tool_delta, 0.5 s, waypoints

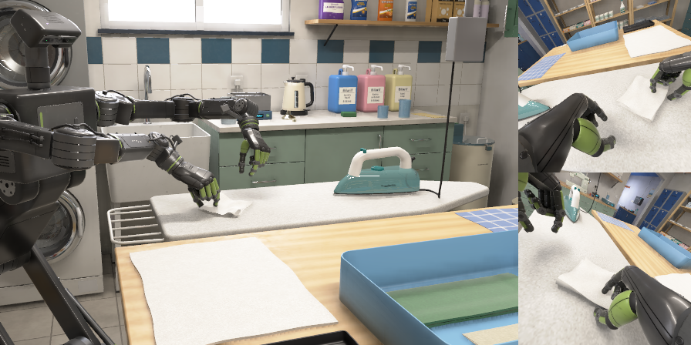R -144 444 1431, 22 96 19, 94 -15 -30, 17, tips 15 24 125, 15 69 125, 6 43 74, -10 41 66, -22 39 60. L -35 387 1591, -26 94 -22, -65 0 76, 18, tips 15 -24 125, 16 -70 125, 6 -44 74, -10 -40 66, -22 -39 60. Camera 462, 0 24 97, 100 -1 0

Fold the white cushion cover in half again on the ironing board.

R499506502496500500486t500510500i500490500m500500500l500500500 L500500500500500500499t500500500i500500500m500500500r500500499l500500500
